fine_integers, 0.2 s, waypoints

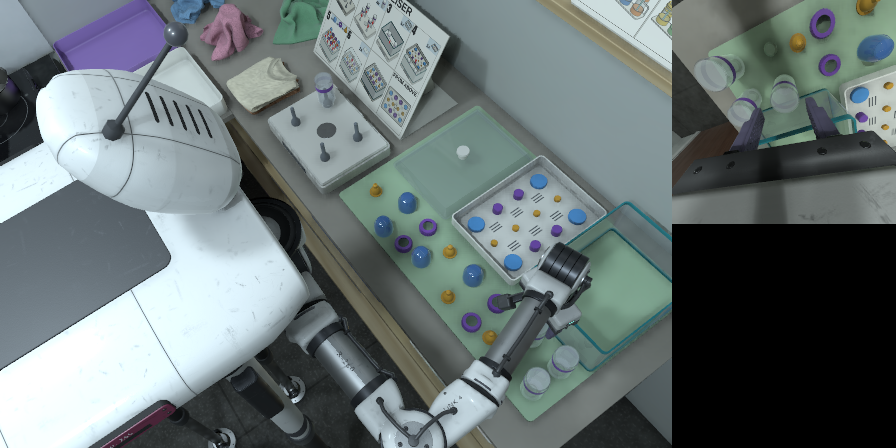R 614 -288 142, 1 -1 -100, 15 99 -1, 59. Base. Camera 175 -487 1261, 19 47 -86, 83 -55 -12
61379,-28772,14222,2357,31241,-91,5861,0,0,0

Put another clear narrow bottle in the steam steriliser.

61379,-28639,11540,2359,31250,-82,5861,-13,6,1
